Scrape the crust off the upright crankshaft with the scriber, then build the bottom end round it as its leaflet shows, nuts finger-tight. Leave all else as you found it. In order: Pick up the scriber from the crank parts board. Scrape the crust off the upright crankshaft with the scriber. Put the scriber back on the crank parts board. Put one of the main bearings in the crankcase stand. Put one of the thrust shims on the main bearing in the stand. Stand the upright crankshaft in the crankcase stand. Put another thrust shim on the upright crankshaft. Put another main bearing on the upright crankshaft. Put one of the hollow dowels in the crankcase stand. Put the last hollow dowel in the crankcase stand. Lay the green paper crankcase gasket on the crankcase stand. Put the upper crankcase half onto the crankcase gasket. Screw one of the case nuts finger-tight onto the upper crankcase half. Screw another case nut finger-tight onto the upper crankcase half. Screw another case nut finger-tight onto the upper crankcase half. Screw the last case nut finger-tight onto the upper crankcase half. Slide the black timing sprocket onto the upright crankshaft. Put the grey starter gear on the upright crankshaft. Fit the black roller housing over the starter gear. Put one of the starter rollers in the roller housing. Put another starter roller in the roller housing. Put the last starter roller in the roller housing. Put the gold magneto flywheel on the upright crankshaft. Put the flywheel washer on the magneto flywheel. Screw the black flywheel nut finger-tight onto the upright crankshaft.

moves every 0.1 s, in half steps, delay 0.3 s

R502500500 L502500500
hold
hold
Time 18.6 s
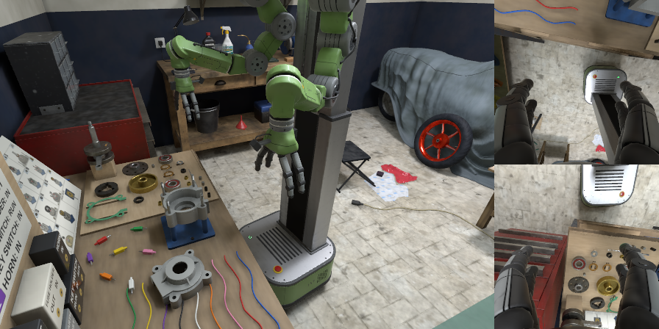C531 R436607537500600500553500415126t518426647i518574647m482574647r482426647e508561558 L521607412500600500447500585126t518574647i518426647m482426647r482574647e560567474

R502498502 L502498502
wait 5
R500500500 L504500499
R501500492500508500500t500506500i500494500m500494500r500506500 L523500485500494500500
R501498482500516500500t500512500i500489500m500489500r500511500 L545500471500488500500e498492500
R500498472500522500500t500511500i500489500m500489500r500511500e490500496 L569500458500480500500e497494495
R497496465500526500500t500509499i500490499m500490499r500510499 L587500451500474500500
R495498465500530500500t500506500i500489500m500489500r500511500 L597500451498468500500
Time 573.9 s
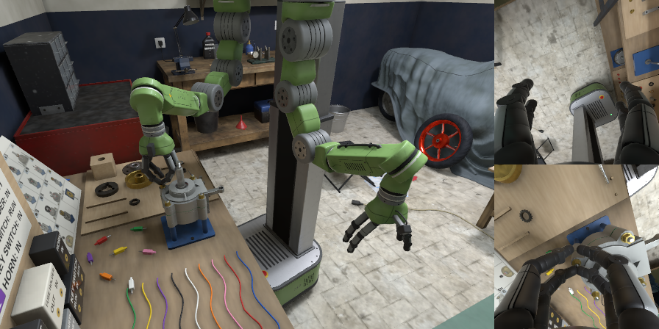C531 R436618428500600498600500495007t519487646i518510645m482507643r482493643e464578497 L585642384500600500400500497126t518574647i518426647m482426647r482574647e551603449

Rm500501500r500493502
Rm500498499r500502499
Rm500498500r500505499
R496506499502480502500r500504499
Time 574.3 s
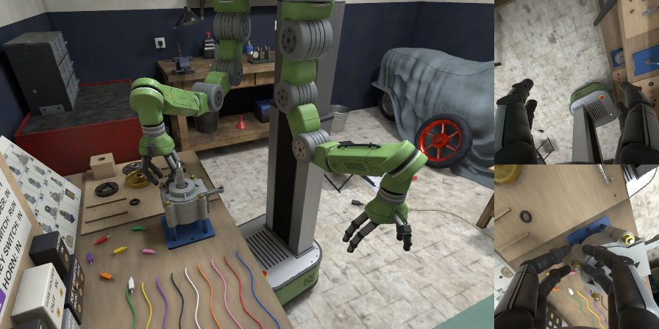C531 R436618428500600499600500495016t519484646i518516646m482519647r482481648e464578497 L585642384500600500400500497126t518574647i518426647m482426647r482574647e551603449

R491504496502444502500
R484504497502416502500
R484504497500406502500
R484504499500406502500
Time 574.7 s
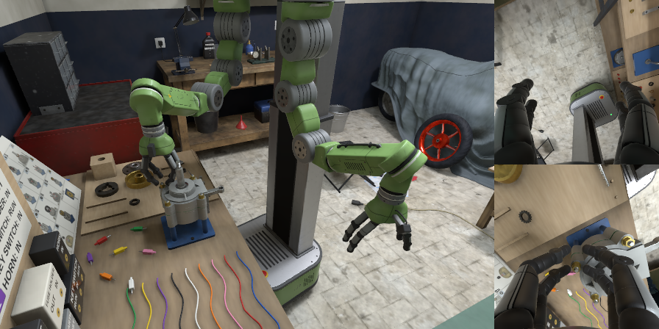C531 R436619429501600499600499500016t519484646i518516646m482516646r482483647e464578497 L585642384500600500400500497126t518574647i518426647m482426647r482574647e551603449

R486504497500406502500
R489500492500406502500
R494496489500406502500e498470491 Le500502498
R498496491500428500500
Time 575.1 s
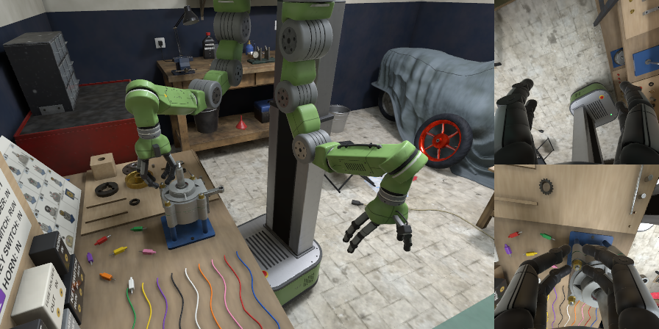C531 R433619427501600500580500559016t519484646i518516646m482516646r482483647e463575496 L585642384500600500400500497126t518574647i518426647m482426647r482574647e551603449

R500498498498464500500
hold
hold
R500496502500500500500
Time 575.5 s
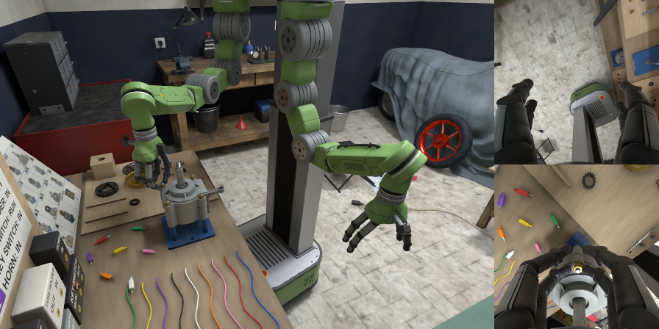C531 R431619425500600501530499595016t519484646i518516646m482517647r482483647e462569494 L585642384500600500400500497126t518574647i518426647m482426647r482574647e551603449

hold
hold
Rt500504500i500496500m500495500r500505500
hold
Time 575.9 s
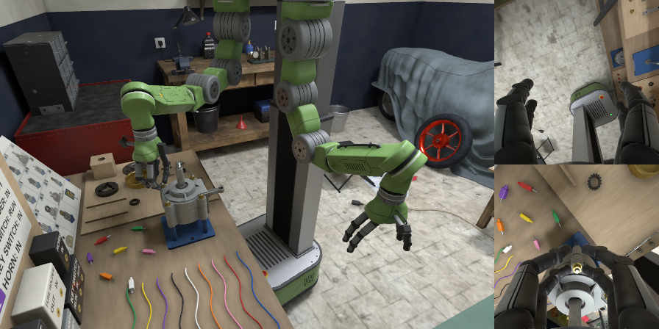C531 R431620425500600500526500597016t519484646i518516646m482517647r482483647e462570495 L585642384500600500400500497126t518574647i518426647m482426647r482574647e551603449

Rt500504500i500496500m500494500r500505500
Rt500503500i500496500m500500499r500504500
Rt500504498i500493497m500490496r500508497
Rt500510495i500485493m500481491r500517492
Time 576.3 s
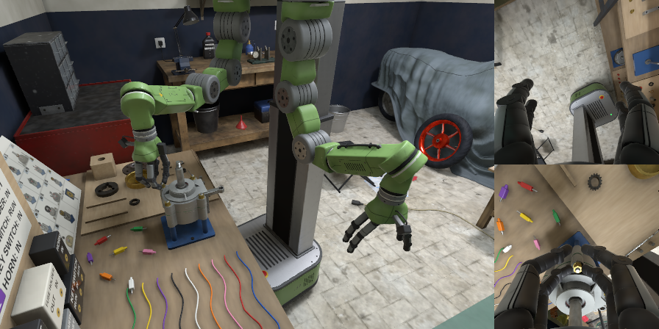C531 R431619425500600500525500597011t519487646i518514646m482515647r482487647e462569494 L585642384500600500400500497126t518574647i518426647m482426647r482574647e551603449

Rt500513493i500481490m500475488r500523488
Rt500510495i500486492r500521489
Ri500486492m500476488r500522488
Ri500486493
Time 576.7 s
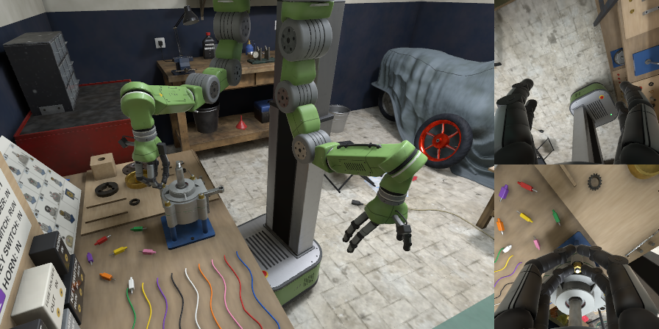C531 R431619425500600500525500597000t519493644i518506644m482513647r482489646e462569494 L585642384500600500400500497126t518574647i518426647m482426647r482574647e551603449

hold
Rt500510495m500476488
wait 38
R502498502500502500500
R501498504500506500500
R503498507498528500500
R504498511498566500500
R509498516500596500500
R512498514502608500500
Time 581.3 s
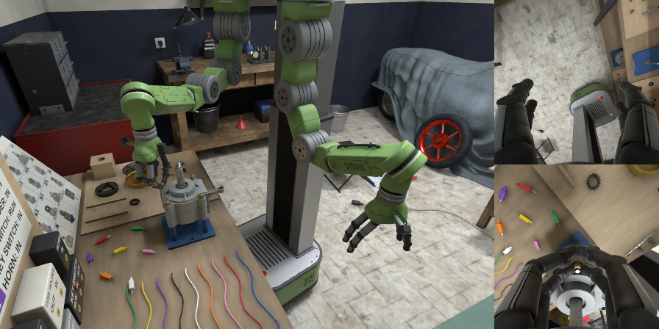C531 R431620425500600500529500596000t519494644i518505643m482513646r482489646e462570494 L585642384500600500400500497126t518574647i518426647m482426647r482574647e551603449

R516502511502608500500r500519490
R517504509502608500500t500510495i500488494m500478490r500517492
R517506507500610498500t500508496i500490495m500482492r500516492
R515508505500610498500t500509495i500489494m500482491r500517491
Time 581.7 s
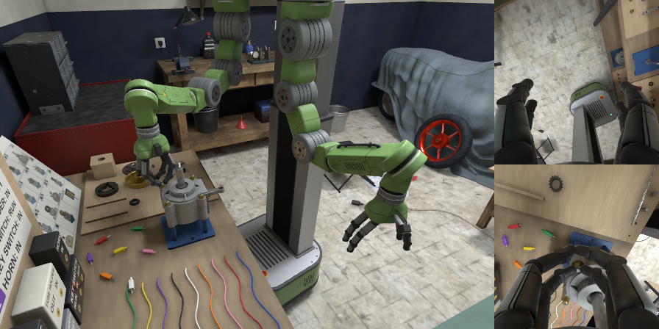C531 R433619427500600499582500557000t519493645i518504643m482511645r482492645e463573496 L585642384500600500400500497126t518574647i518426647m482426647r482574647e551603449

R511508504502586498500t499514493i500484492m500480490r500520490
R505508505504544499500m500478489r500521489
Rt500512494i500485492
R502508509502502500500
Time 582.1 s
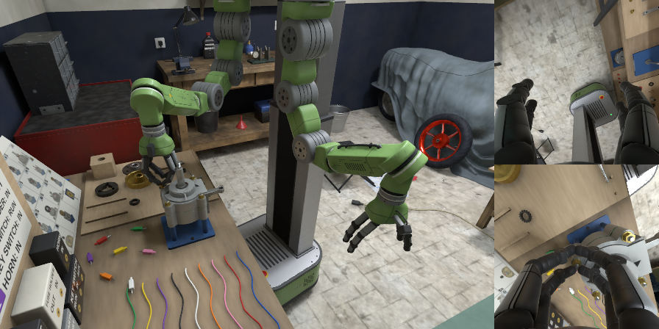C531 R436618427500600498599500485000t519493644i518504643m482509645r482491645e464578497 L585642384500600500400500497126t518574647i518426647m482426647r482574647e551603449

Ri500486493m500478489
Rr500521490
Rt500509495i500488494m500481491r500518491
Rt500502499i500497499m500491496r500508496
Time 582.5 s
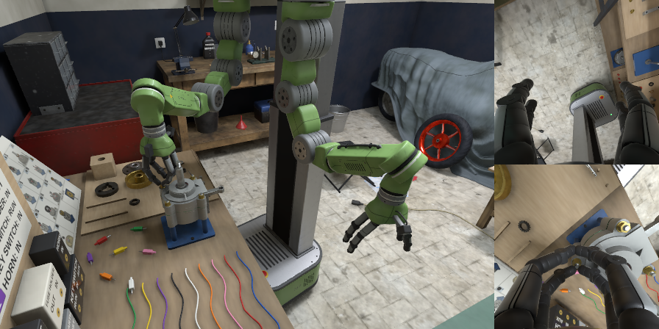C531 R436618427499600499597500475000t519493644i518504643m482509645r482491645e465578496 L585642384500600500400500497126t518574647i518426647m482426647r482574647e551603449

Rt500494501i500508503m500502500r500497500
Rt500491502i500512504m500507501r500493501
Rm500508502r500492502
R501506506m500507502r500492502
Rm500504501r500497501
Rm500501500
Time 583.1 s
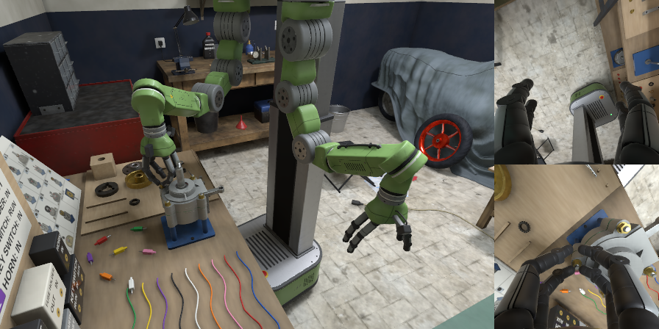C531 R436619428499600499597500475010t519486646i518512646m482513645r482488645e465578497 L585642384500600500400500497126t518574647i518426647m482426647r482574647e551603449

Rm500500501r500501500
hold
Rm500500501
hold
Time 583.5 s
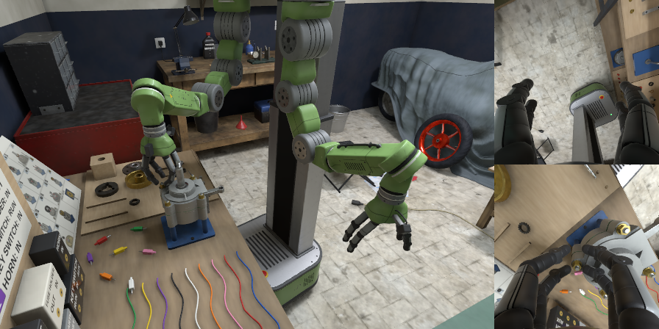C531 R437618428500600499597499474016t519484646i518516647m482516646r482483647e465578497 L585642384500600500400500497126t518574647i518426647m482426647r482574647e551603449

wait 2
R500498502t500497500i500503500m500504501r500497500 Le503512494
R500488502
R500478500
R500472500m500502500
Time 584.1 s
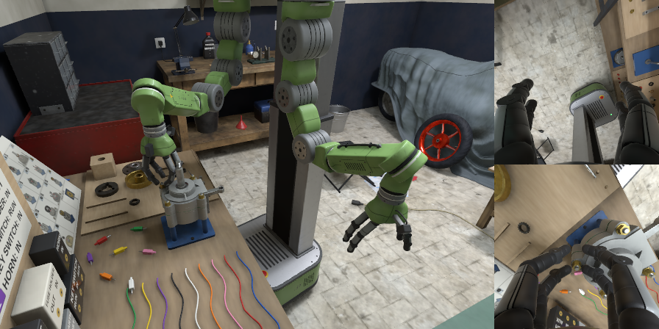C531 R437618428500600499597499475018t519483646i518516647m482516646r482483647e465578497 L585642384500600500400500497126t518574647i518426647m482426647r482574647e551604448

R501480504
hold
hold
hold
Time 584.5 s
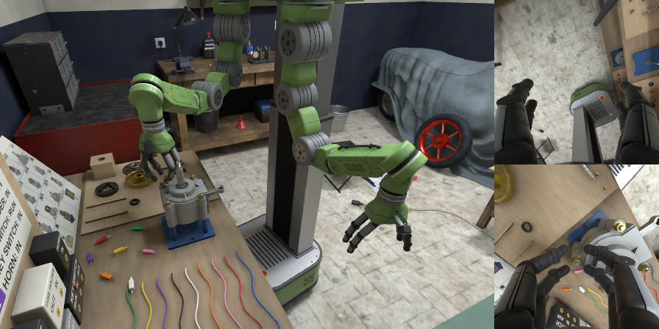C531 R436615428500600500597500474022t519481646i518519647m482519647r482481647e465577496 L585642384500600500400500497126t518574647i518426647m482426647r482574647e551605448

Ri500501500
Rt500492502i500508502m500508502r500492502
Rt500478505i500526505m500526505r500475505
Rt500461503i500542502m500542502r500459502
Rt500458498i500544497m500544497r500456497
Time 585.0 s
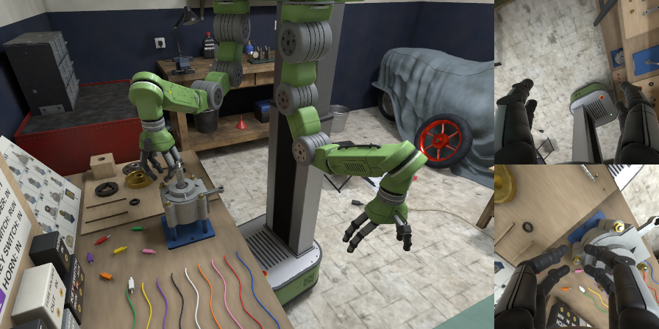C531 R436614428500600500597500474023t519481647i518519647m482519647r482481647e464576496 L585642384500600500400500497126t518574647i518426647m482426647r482574647e551605448

Ri500531495m500537495r500469495
Rt499484496m500522495
Rt499492498m500517495
Rt500495499m500517495
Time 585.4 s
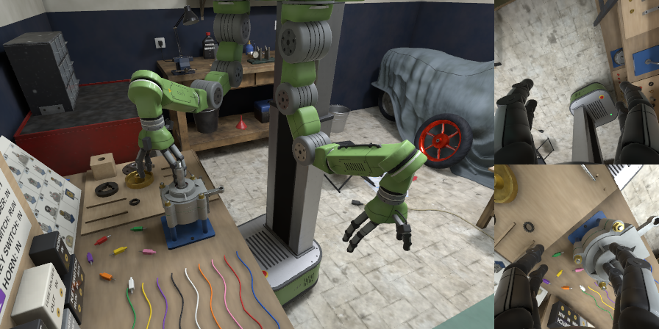C531 R436613428500600499597500474113t519436649i518564649m482557651r482436649e464576496 L585642384500600500400500497126t518574647i518426647m482426647r482574647e551605448

Rt500499500
Rt500501500m500518494
Rm500520493
Rm500521493
